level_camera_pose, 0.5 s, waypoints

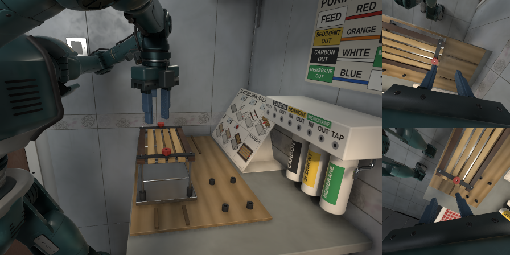R -81 149 548, 0 100 4, 63 -3 78, 44. L -143 148 883, 1 100 0, -25 0 97, 44. Base. Camera 432, 1 31 95, 100 -3 0
R480537387500600504563497578044 L464537471501600500475500597044 B500500500

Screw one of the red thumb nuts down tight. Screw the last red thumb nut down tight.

done
